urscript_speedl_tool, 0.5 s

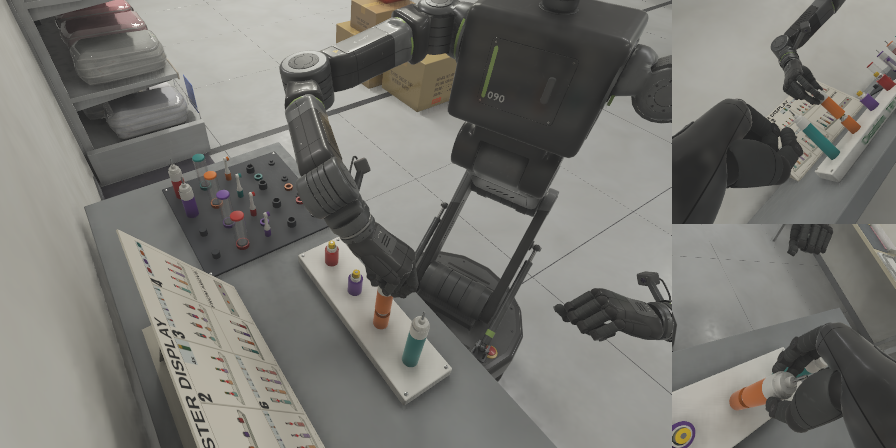R 99 594 435, 0 100 0, 93 0 -37, 22, tips 15 27 125, 23 65 125, 6 64 126, -10 43 56, -22 41 51. L 386 624 371, -79 61 -10, 62 77 -15, 0, tips 35 -65 102, 21 -42 64, 6 -40 64, -10 -38 59, -22 -37 55. Base. Camera 741, 1 72 70, 100 -2 0

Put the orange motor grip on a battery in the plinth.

speedl(in_tool([0.001, 0.000, 0.013, 0.00, 0.00, 0.00]), a=5) # right
rq_move(234) # right
set_thumb([0.000, 0.000, 0.000]) # right
set_index([0.000, 0.000, 0.000]) # right
set_middle([0.000, 0.000, 0.000]) # right
set_ring([0.000, 0.000, 0.000]) # right
set_little([0.000, 0.000, 0.000]) # right
speedl(in_tool([0.000, 0.000, 0.000, 0.00, 0.00, 0.00]), a=5) # left
rq_move(255) # left
set_thumb([0.000, 0.000, 0.000]) # left
set_index([0.000, 0.000, 0.000]) # left
set_middle([0.000, 0.000, 0.000]) # left
set_ring([0.000, 0.000, 0.000]) # left
set_little([0.000, 0.000, 0.000]) # left
set_base([0.000, 0.000, 0.000])
